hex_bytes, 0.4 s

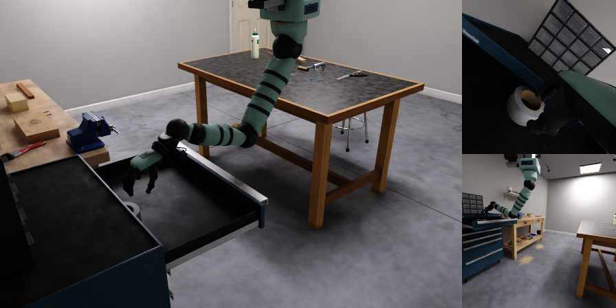R -313 679 1108, -24 95 -20, -73 -31 -61, 50, tips 15 14 125, 24 80 126, 5 79 126, -11 40 66, -27 37 59. Base. Camera 1629, -1 45 90, 100 2 0

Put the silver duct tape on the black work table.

7FF86089883A7FB7FE9358018537FA8027C97F48007C47F47FF8007F47FF8087F2800800800
